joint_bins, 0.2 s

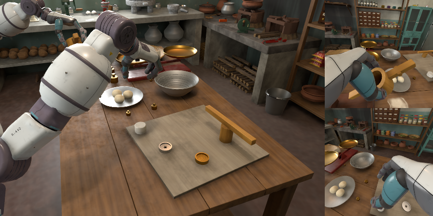R joints 3 48 67 110 72 -90 30, 430 -730 1043, 26 43 -87, 77 -63 -8, 66, tips 21 15 153, 30 101 155, 6 101 155. L joints 87 16 -59 106 61 -64 51, 638 -256 1047, -28 -51 -81, -82 57 -8, 63, tips 20 -16 153, 30 -98 155, 6 -100 154. Torso joints 439. Base. Camera -286 -1153 1397, 78 35 -52, 41 -91 0

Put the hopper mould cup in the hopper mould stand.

120 136 129 123 111 127 121 141 128 128 128 128 128 128 128 128 128 140 129 121 124 128 118 119 103 128 128 128 128 128 128 128 128 128 129 128 128 128
